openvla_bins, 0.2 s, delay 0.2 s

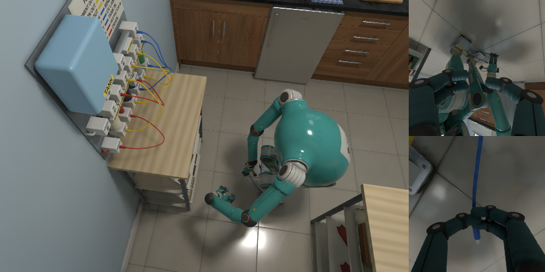R 354 307 2132, -2 49 87, -82 48 -29, 0, tips 0 -2 128, 12 -1 129, -12 -2 129. L 177 392 1780, 60 2 80, -60 -65 46, 26, tips 0 22 129, 12 -21 130, -12 -21 130. Base. Camera 2109, 0 -48 -88

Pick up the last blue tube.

125 125 130 128 128 128 0 128 128 128 128 128 128 128 128 128 128 128 128 128 128 128 53 128 128 128 128 128 128 128 128 128 128 128 128
